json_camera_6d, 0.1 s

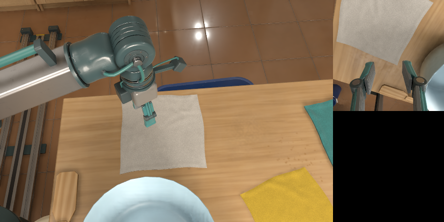R -53 2 733, 3 51 86, 50 73 -46, 45. Camera 823, -3 -51 -86
{"arm": {"position": [-0.053, 0.002, 0.733], "rotation": [0.863, -0.445, 0.237, 0.503, 0.734, -0.456], "gripper": 0.045}}

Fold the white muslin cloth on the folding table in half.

{"arm": {"position": [-0.090, -0.034, 0.788], "rotation": [0.785, -0.543, 0.298, 0.619, 0.664, -0.419], "gripper": 0.028}}
